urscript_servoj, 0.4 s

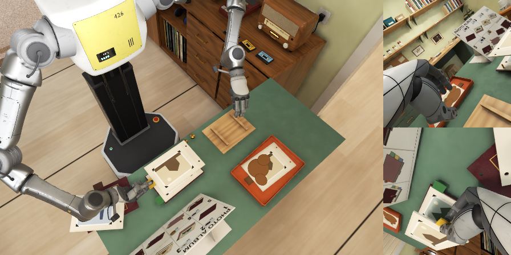R joints 20 54 -51 83 -58 49 -95, 515 -166 103, 9 100 3, -3 4 -100, 0, tips 18 44 132, 18 57 133, 7 49 68, -12 47 60. L joints 7 79 -49 123 -17 -20 81, 507 305 177, 33 -16 -93, -82 44 -37, 36, tips 14 -24 134, 26 -76 135, 7 -77 135, -11 -44 71. Torso joints 847. Base. Camera 851 -241 1108, -38 32 -87, 63 78 1
servoj([0.3535, 0.9376, -0.8824, 1.4547, -1.0185, 0.8568, -1.6505]) # right
rq_move(255) # right
set_thumb([0.018, 0.044, 0.132]) # right
set_index([0.018, 0.057, 0.133]) # right
set_middle([0.007, 0.049, 0.068]) # right
set_ring([-0.012, 0.047, 0.060]) # right
servoj([0.1135, 1.3702, -0.8538, 2.1457, -0.3006, -0.3426, 1.4186]) # left
rq_move(166) # left
set_thumb([0.014, -0.024, 0.134]) # left
set_index([0.026, -0.076, 0.135]) # left
set_middle([0.007, -0.077, 0.135]) # left
set_ring([-0.011, -0.044, 0.071]) # left
set_torso([0.847])
set_base([0.000, 0.000, 0.0000])

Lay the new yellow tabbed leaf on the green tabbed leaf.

servoj([0.3462, 0.9412, -0.8748, 1.4483, -1.0098, 0.8651, -1.6652]) # right
set_thumb([0.023, 0.084, 0.106]) # right
set_index([0.028, 0.016, 0.104]) # right
set_middle([0.007, 0.048, 0.068]) # right
set_ring([-0.011, 0.046, 0.060]) # right
servoj([0.5187, 1.2744, -1.2114, 2.0777, -0.1115, -0.2509, 1.2171]) # left
set_thumb([0.014, -0.024, 0.135]) # left
